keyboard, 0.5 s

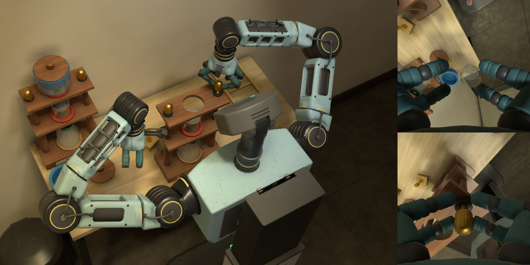R 139 1320 1064, 1 100 0, 94 -1 -34, 16, tips 19 -16 109, 19 16 109, -19 17 109, -19 -17 110. L -107 1341 814, 0 100 0, 0 0 -100, 33, tips 19 24 110, 19 -24 109, -19 -25 109, -19 25 109. Camera 1671, 5 83 56, 100 -6 0

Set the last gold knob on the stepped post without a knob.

R> f8 middle 0 -1 -1 ring 0 1 -1
